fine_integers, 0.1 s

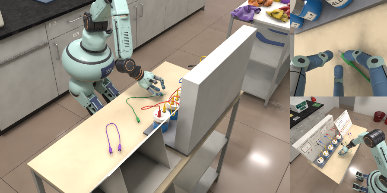R 472 -157 40, 54 48 -69, -51 -46 -72, 24, tips 0 -20 147, 18 10 147, -17 10 146. Base. Camera 994 -1332 984, -36 70 -61, 88 48 2
47226,-15675,4000,-21666,9630,-4155,2423,0,-2023,14705,1761,1003,14663,-1708,1012,14644,0,0,0

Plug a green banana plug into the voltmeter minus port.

47228,-15535,3000,-21669,9624,-4178,2461,0,-2022,14709,1787,1024,14675,-1731,1034,14655,-3,-3,0
